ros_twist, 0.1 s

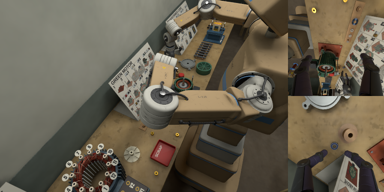R 484 -198 71, -1 0 -100, -71 71 1, 45, tips 0 -31 146, 0 31 146. L 347 174 202, 6 -33 -94, 98 18 0, 126, tips 0 75 146, 0 -74 147. Base. Camera 124 692 862, 38 -54 -76, -87 -48 -9

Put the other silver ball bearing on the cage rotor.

right_twist: {linear: {x: 0.014, y: -0.007, z: -0.111}, angular: {x: 0.00, y: 0.00, z: 0.00}}
right_gripper: {position: 0.045}
right_thumb: {thumb_x: 0.000, thumb_y: 0.000, thumb_z: 0.000}
right_index: {index_x: 0.000, index_y: 0.000, index_z: 0.000}
left_twist: {linear: {x: 0.000, y: 0.000, z: 0.000}, angular: {x: 0.00, y: 0.00, z: 0.00}}
left_gripper: {position: 0.126}
left_thumb: {thumb_x: 0.000, thumb_y: 0.000, thumb_z: 0.000}
left_index: {index_x: 0.000, index_y: 0.000, index_z: 0.000}
cmd_vel: {linear: {x: 0.000, y: 0.000}, angular: {z: 0.00}}
